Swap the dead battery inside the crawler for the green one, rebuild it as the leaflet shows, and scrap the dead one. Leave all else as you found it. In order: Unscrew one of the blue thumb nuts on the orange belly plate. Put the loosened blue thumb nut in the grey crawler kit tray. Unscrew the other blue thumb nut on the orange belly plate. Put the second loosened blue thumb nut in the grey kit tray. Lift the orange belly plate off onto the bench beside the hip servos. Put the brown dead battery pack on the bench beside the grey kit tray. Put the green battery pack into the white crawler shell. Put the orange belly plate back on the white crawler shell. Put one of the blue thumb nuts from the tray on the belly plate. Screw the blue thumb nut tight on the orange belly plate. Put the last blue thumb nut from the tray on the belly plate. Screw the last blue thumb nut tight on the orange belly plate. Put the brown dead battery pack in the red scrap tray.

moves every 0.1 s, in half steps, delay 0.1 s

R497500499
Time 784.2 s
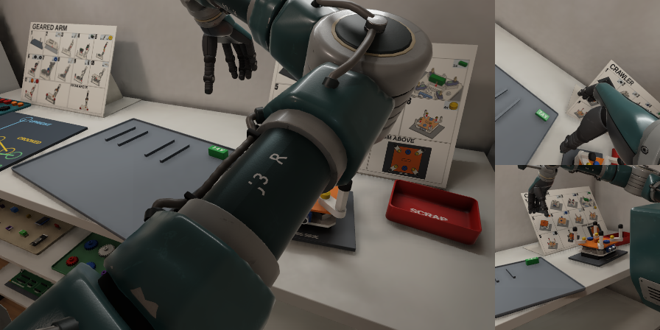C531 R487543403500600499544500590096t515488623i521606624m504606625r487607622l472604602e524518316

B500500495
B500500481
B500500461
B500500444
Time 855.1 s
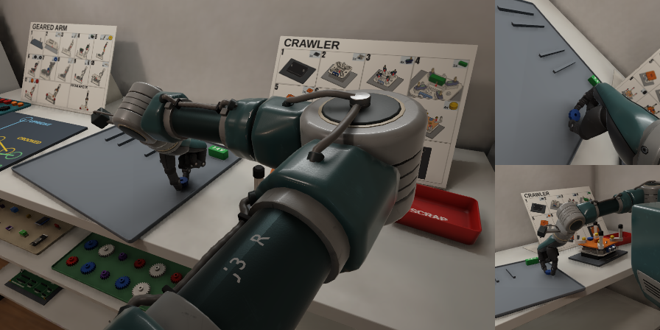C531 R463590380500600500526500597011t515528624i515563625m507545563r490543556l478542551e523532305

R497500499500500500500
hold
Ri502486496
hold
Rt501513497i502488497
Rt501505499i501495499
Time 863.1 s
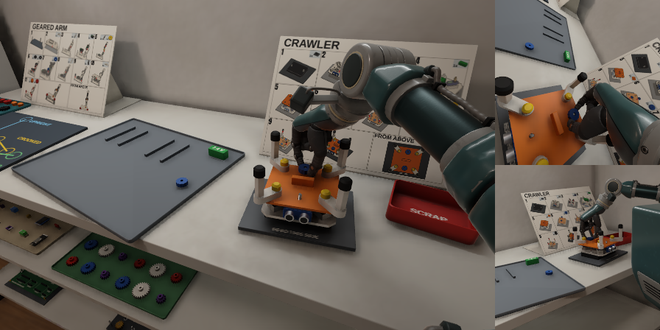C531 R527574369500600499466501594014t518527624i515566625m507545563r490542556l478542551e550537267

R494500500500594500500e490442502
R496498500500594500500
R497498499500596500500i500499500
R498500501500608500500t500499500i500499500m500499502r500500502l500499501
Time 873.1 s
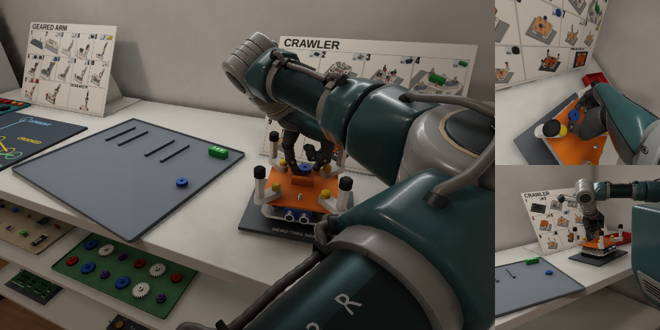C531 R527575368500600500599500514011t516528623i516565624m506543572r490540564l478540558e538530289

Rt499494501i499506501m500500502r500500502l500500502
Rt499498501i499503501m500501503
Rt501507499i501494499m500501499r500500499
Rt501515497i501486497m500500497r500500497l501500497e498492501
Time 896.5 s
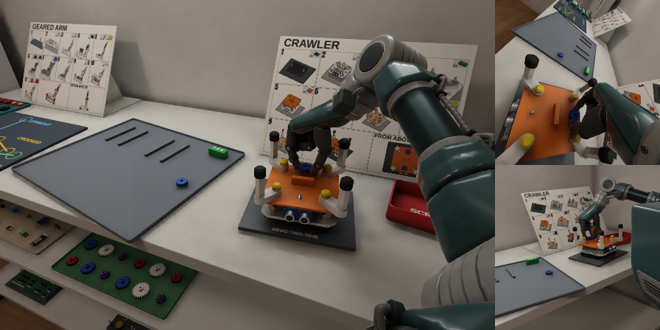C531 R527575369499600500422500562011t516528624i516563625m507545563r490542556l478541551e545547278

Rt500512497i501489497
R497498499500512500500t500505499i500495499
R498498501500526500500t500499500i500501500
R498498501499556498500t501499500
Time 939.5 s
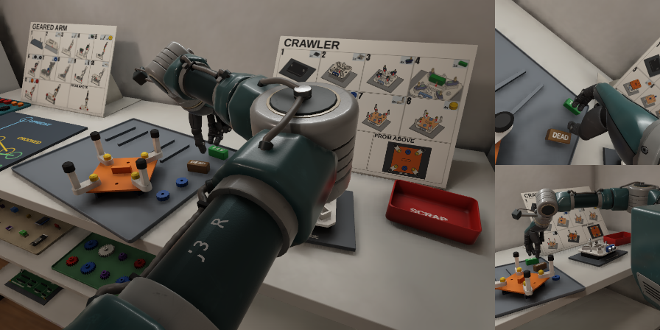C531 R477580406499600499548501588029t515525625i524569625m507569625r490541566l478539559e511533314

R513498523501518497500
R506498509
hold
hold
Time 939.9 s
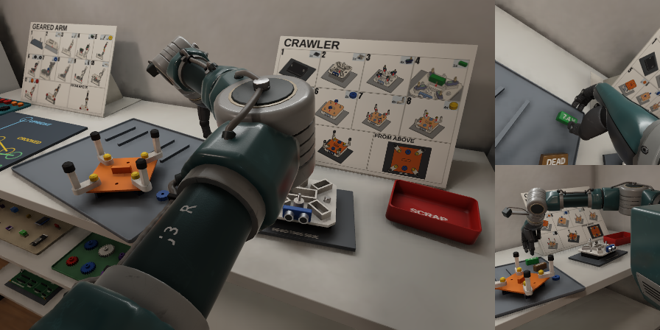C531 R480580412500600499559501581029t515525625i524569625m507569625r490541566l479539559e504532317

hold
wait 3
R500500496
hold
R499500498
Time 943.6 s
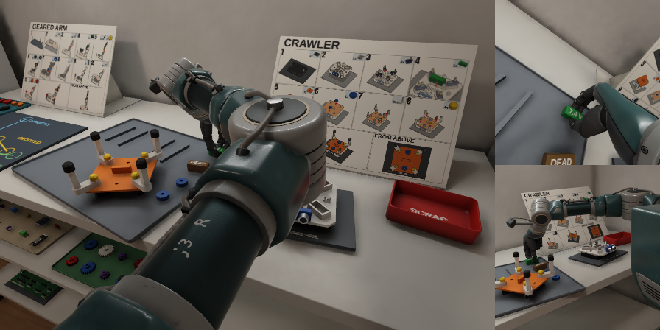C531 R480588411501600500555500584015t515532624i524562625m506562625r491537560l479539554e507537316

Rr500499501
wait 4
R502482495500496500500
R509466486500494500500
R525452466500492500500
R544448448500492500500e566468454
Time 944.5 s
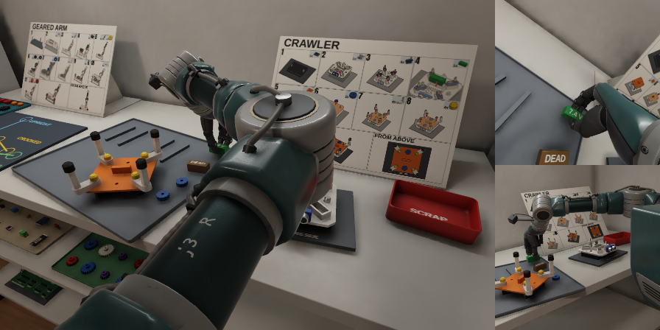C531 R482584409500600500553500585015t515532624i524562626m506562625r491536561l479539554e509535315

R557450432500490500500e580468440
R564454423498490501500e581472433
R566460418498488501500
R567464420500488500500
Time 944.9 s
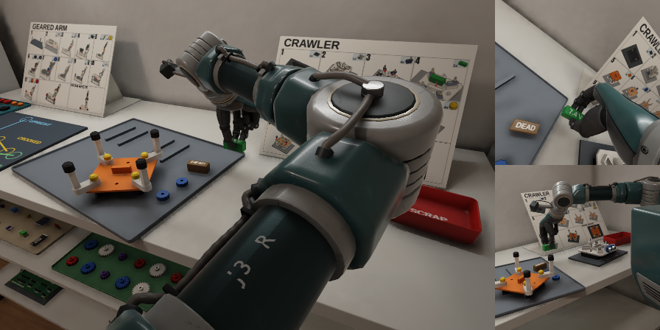C531 R494574395501600500547500588015t515532624i524562625m506562625r491536561l479539554e524529304

R566472418498488501500
R568474417498488501500e566496411
R570478416498488501500e561498405
R568484417500488500500e554502403
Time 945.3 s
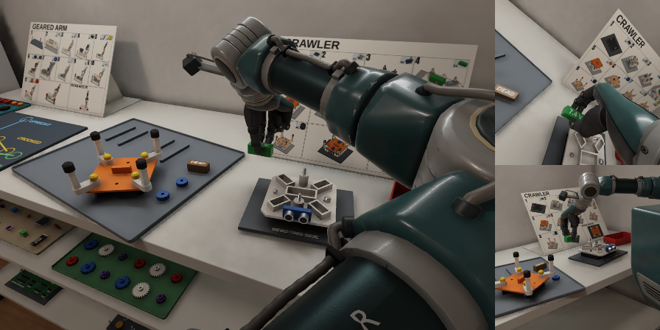C531 R508568378500600500539500592015t515532624i524562625m506562625r491536561l479539554e539527286

R565494420498488501500
R561502426498488501500
R548516442498490501500
R532526461500492500500
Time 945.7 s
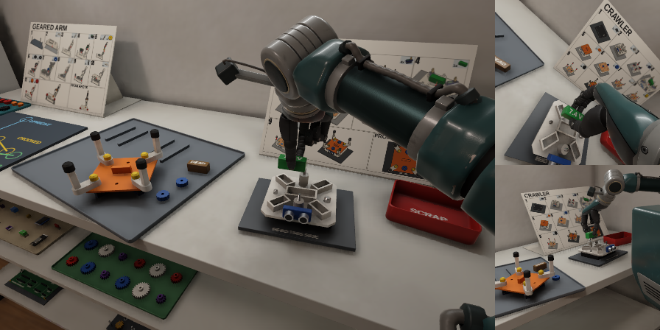C531 R521568362500600500531500595015t515532624i524562625m506562625r491536561l479539554e549529266

R512532482500492500500
R503528492500494500500
R497516499497496499500
hold
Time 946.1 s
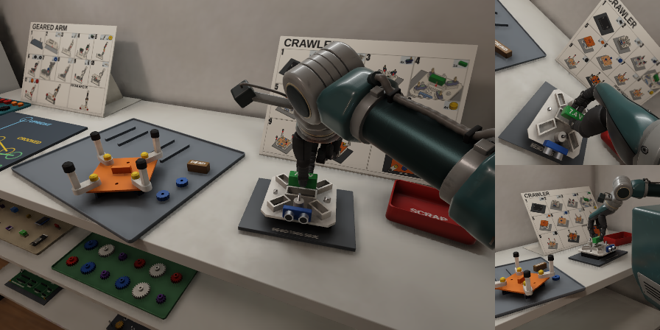C531 R524574358500600500526500597015t515532624i524562625m506562625r491536561l479539554e552534259

hold
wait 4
R496500501
hold
hold
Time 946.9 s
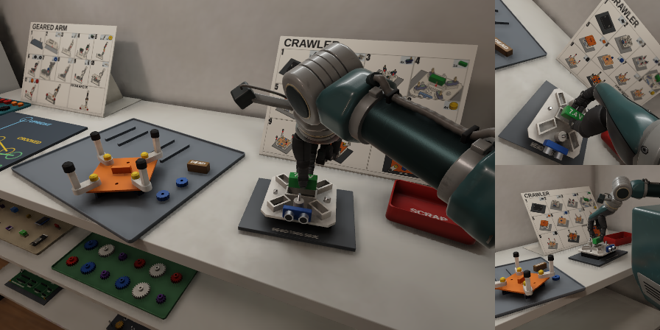C531 R524574359500600499526501597015t515532624i524562625m506562625r491536561l479539554e552534260

hold
R497500499
R497504499500496500500
R497508499
R498510501
R496512501
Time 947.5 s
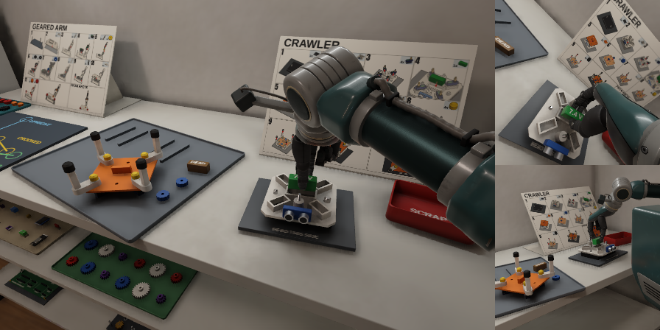C531 R524575359500600499524501597015t515532624i524562625m506562625r491536561l479539554e552535259

R496512501
R496512500
R497510499
R497512499
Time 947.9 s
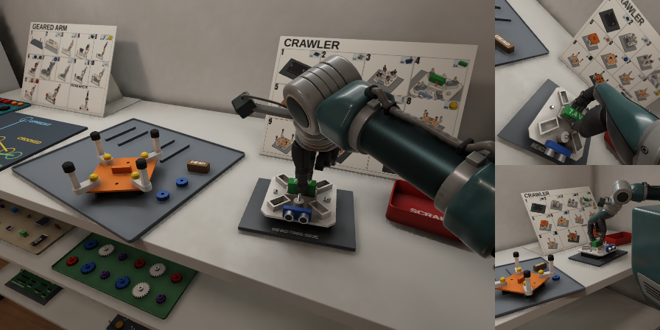C531 R524577359500600499524501597015t515531624i523561625m506562625r491536561l479539554e552536259

R497498499
hold
hold
hold
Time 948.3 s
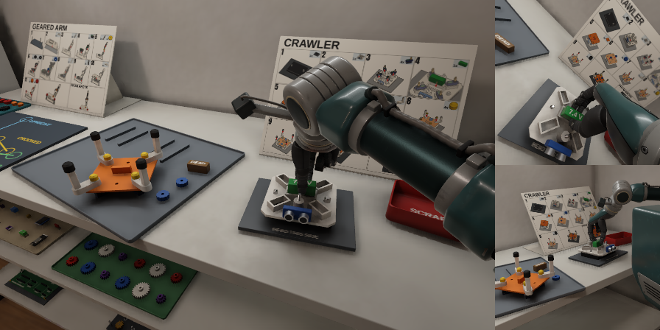C531 R524577359500600499524501597015t515531624i523561625m506562625r491536561l479539554e552536259

hold
hold
R498496501
R498492501
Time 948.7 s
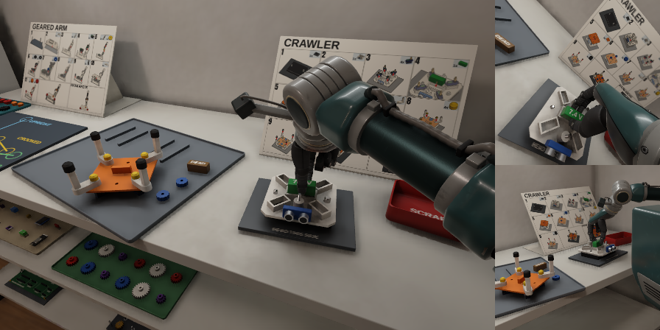C531 R524577359500600499524501597015t515531624i523561625m506562625r491536561l479539554e552536259

R497490499
R496490500
hold
hold
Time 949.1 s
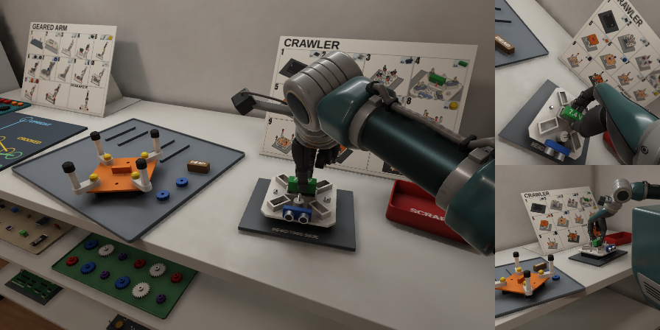C531 R524576359500600499524501597015t515531624i523561625m506562625r491536561l479539554e552535259

R498498501
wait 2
R497502499
R497506499
R497510499
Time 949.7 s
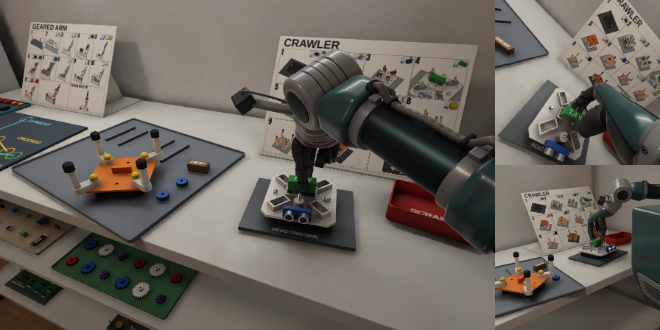C531 R524576359500600499524501597015t515531624i523561625m506562625r491536561l479539554e552536259

R497512499
R497512499
R497512499
R497512499
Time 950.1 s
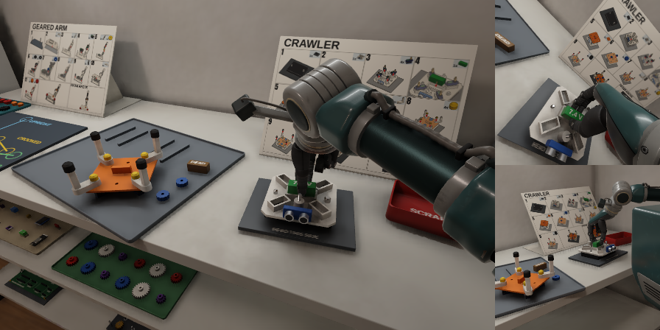C531 R524578359500600499524501597015t515531624i523561625m506562625r491536561l479539554e552537259

R498512501
R496508501
R497498499m500497499r500499501
R497498499
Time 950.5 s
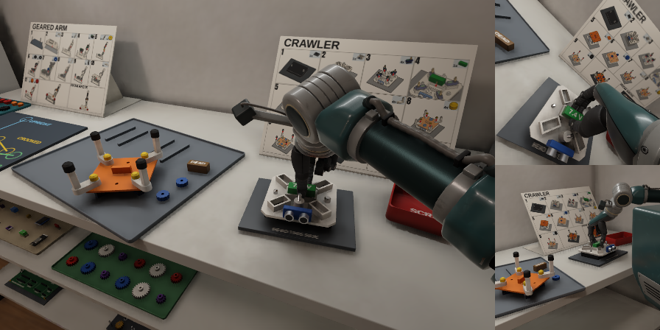C531 R524579359500600500525500597015t515531624i523561625m506561624r491536561l479539554e552538259

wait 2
R496500501
hold
Rt501510497i499495498m500497499
Rt500503500i500498500m500499500
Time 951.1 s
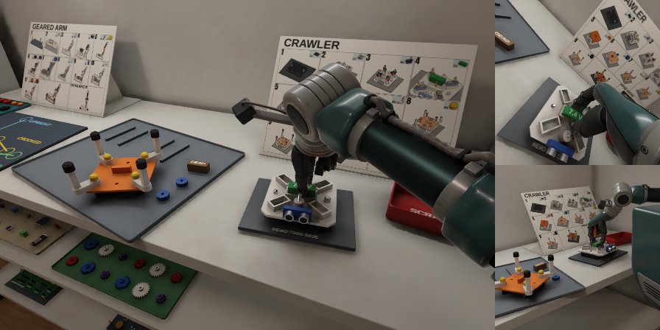C531 R524579359500600499524501597015t515531624i523561625m506562625r491535562l479539554e552537259

Rt500499500i500501500m500501500
Rt500499500i500501500m500502500
Rt500499500i500502500m500503500
Rt500499499i500503500m500504500
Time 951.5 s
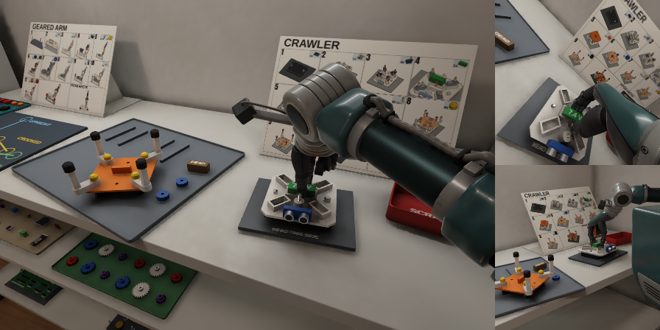C531 R524579359500600499524501597018t515528625i523562626m506561625r491535562l479539554e552537259

Rt500497500i500504500m500506501
Rt500497499m500507501
Rt500498500m501508501
hold
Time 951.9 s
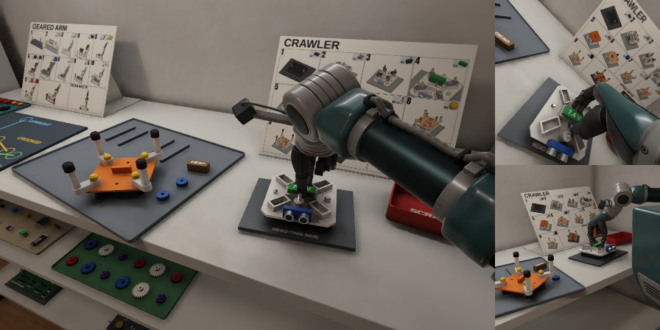C531 R524579359500600499524501597024t515526625i523566626m506563624r491535562l479539554e552537259

R496498501500498500500m501507502
R494484502500496500500m501507502
R488470503500494500500
R466462507500494500500m501504501
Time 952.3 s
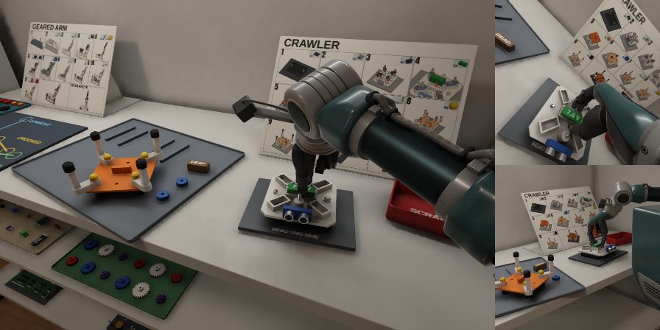C531 R524577359500600500523500597028t515525624i523566626m507569625r491535562l479539554e552537259

R441460513500492500500
R414464521499490498500i500501500m500499500r500501501l500500501
R400466525500490500500t500501500m499496499r500502502l500500503e476472559
R389470525500490500500e470470566
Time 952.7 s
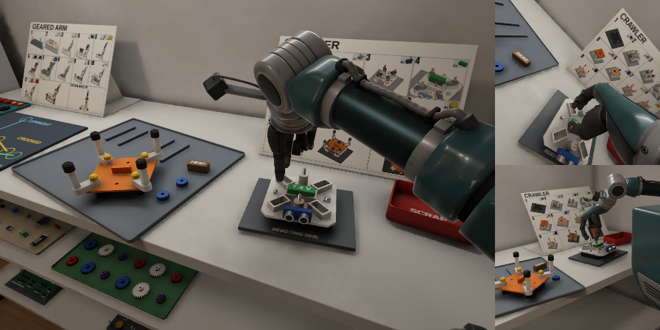C531 R511570362500600499517500598029t515525624i523567626m507571626r491536562l479539554e550533265

R387474525500492500500r500502501l500500503e463472570
R384476527500490500500m500499500e457476575
R384480527500490500500r500502501l500500502e453476572
R384484527500490500500l500500502
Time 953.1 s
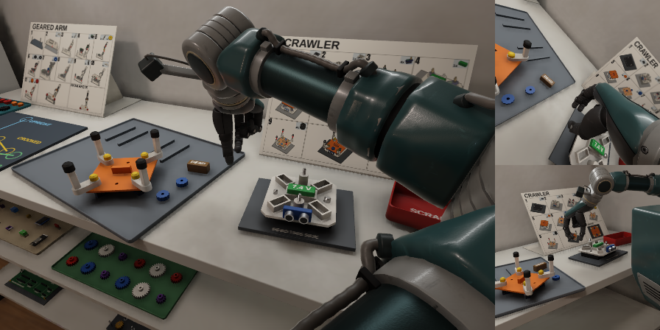C531 R486564368500600499510501599027t515526624i523567626m506568625r491538564l479539558e540526284

R386488526500490500500
R386490526500488500500r499501501
R384494527502488499500
R382500528503490501500e427490566
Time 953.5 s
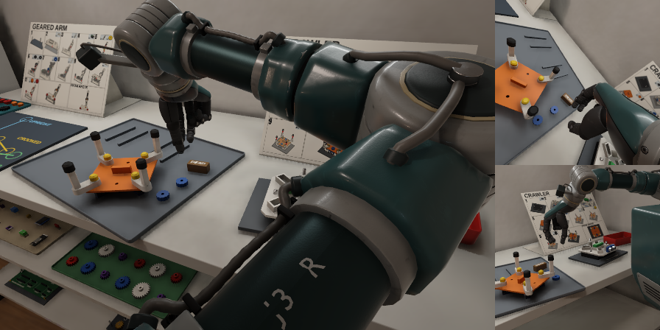C531 R466562373500600499503501600027t515526624i523567626m506568625r490540565l479539559e531523295

R384506527501490502500e421470555
R386514526500490500500e414448543
R394524525500492500500e414456538
R411538520503492501500e432490536
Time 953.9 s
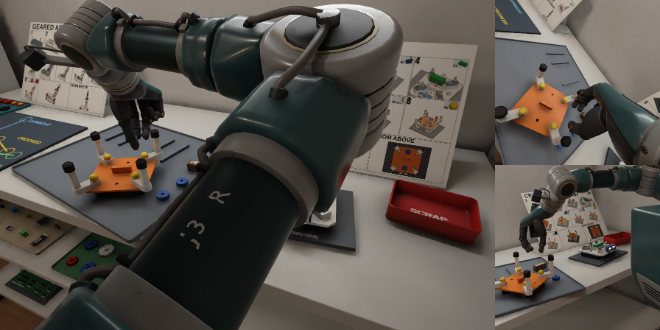C531 R442564379501600499496501600027t515526624i523567626m506568625r490540566l479539560e515517307

R437546514503492501500e455520533
R464542508500494500500e480538525
R484532502500496500500
R496518500
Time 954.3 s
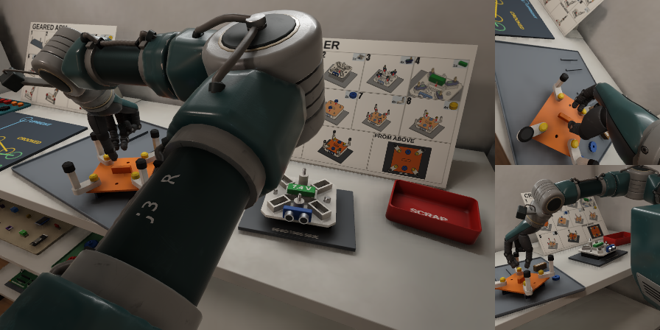C531 R431573383500600499491501600027t515526624i523567626m506568625r490540566l479539560e504520314

hold
hold
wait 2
R501500497
R500500496
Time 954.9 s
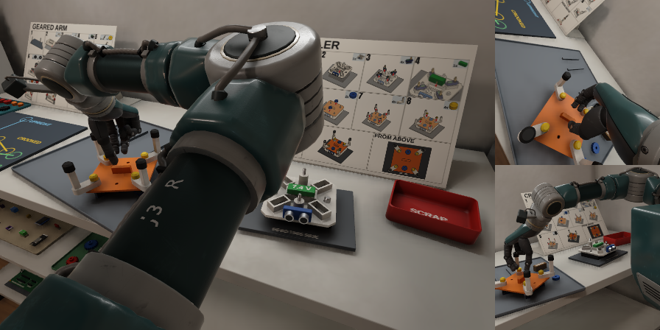C531 R431574383500600500491500600027t515526624i523567626m506568625r490540566l479539560e504520314

hold
hold
R499500498
R500512500
R500524500
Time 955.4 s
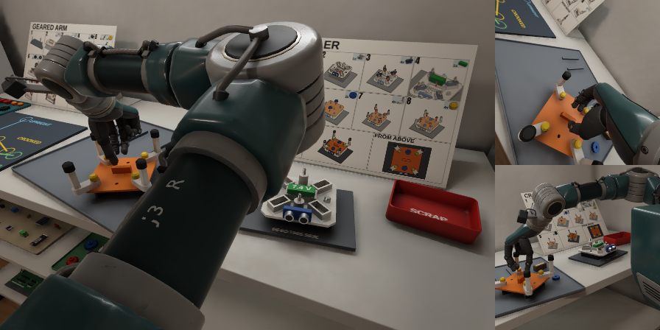C531 R431574382500600500491500600027t515526624i523567626m506568625r490540566l479539560e504520314

R500530500501502502500
R499528498
R499524498
R499518498
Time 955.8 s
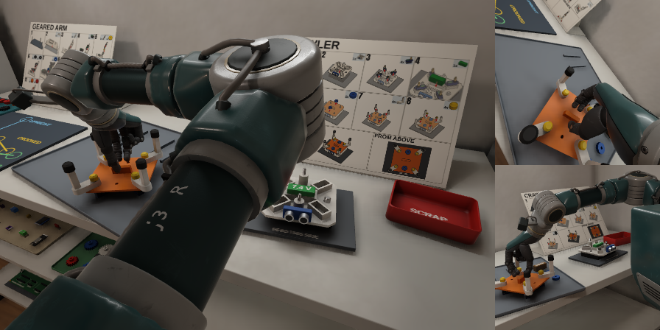C531 R431580383499600500492500600027t515526624i523567626m506568625r490540566l479539560e505523315

R499510498
hold
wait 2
Rt500505500i500494500m500495500
hold
